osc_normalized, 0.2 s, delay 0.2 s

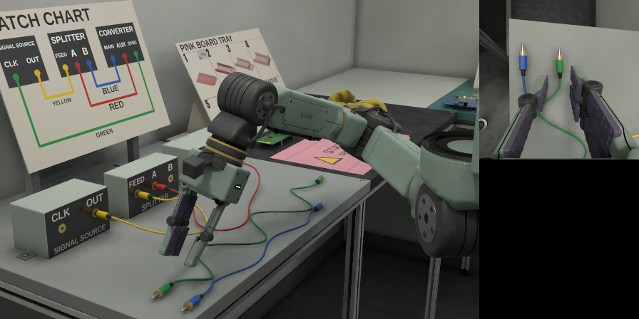R 616 89 63, 28 37 -89, 95 -21 21, 28. Camera 233 886 489, 33 -89 -31, -94 -35 0

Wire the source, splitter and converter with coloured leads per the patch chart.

[0.044, 0.055, -0.050, -0.154, 0.120, 0.000, 0.53]
